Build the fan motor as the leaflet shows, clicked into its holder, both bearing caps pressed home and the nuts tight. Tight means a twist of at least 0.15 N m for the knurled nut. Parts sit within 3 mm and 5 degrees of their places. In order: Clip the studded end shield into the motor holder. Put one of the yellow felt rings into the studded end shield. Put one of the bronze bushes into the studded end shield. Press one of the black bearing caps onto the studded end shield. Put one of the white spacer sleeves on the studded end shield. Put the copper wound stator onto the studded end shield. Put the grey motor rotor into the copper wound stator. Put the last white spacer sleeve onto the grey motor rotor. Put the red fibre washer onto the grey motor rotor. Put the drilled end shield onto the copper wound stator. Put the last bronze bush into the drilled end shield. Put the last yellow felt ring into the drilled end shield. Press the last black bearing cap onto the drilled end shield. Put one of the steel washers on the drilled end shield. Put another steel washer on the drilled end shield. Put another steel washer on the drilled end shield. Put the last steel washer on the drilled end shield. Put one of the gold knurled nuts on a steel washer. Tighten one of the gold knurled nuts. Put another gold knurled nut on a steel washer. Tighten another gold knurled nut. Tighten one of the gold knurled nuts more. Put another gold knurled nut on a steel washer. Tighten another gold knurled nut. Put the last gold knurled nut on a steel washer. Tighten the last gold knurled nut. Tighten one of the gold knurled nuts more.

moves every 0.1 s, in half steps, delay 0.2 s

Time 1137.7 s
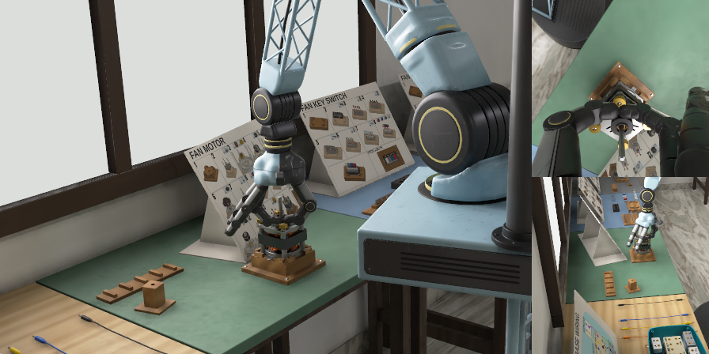C517 R501653660500600499400500504000t500486655i530613667m500507656r470614665e533479621

R499500478t500495502i500508493m500507503r500507494
Rt500494502i500505495m500507502r500504496
Rt500493501i500505496m500507500r500503497
R501504484t500492501m500507500r500503497
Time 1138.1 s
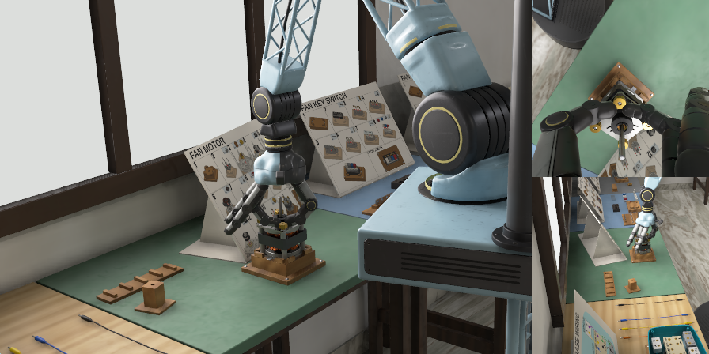C517 R501653659500600499400500504012t500480657i530616664m500515660r470619662e533479621

R500502491503482501500t500495501i500505496m500505500r500503497
R500500500503460501500t500498501i500505495r500503497
R501498502502448499500i500504496r500503497
R500500500500446500500t500501500i500504496r500504497
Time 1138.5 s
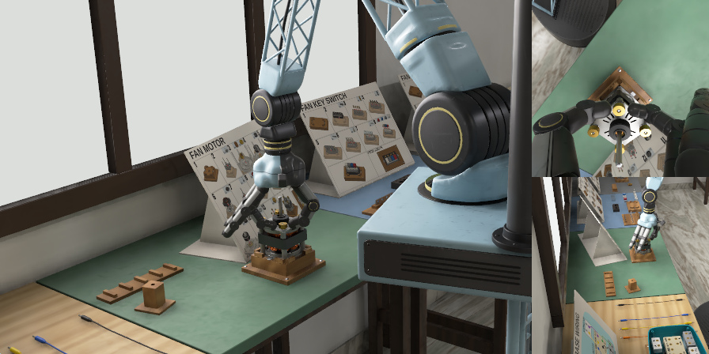C517 R501653657500600500401500489026t500473658i530621660m500522660r470617663e534479621

R500500500500464500500i500503497
R501500502500486500500t500501500r500505496
Rr500505496
R500500500i500503497r500505496
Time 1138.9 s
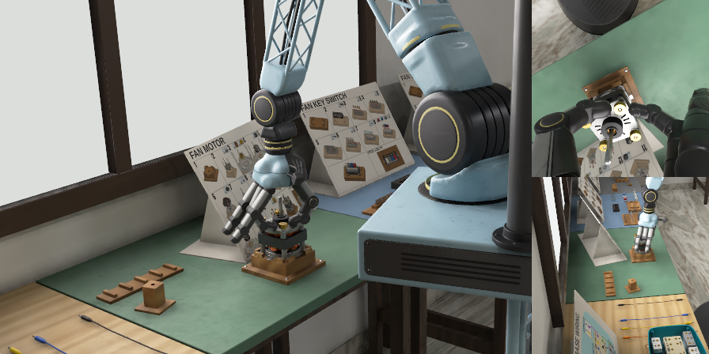C517 R501653657500600500407500463025t500474658i530620662m500523660r470620661e537479623

Ri500503497
Ri500503497
Ri500503497
hold
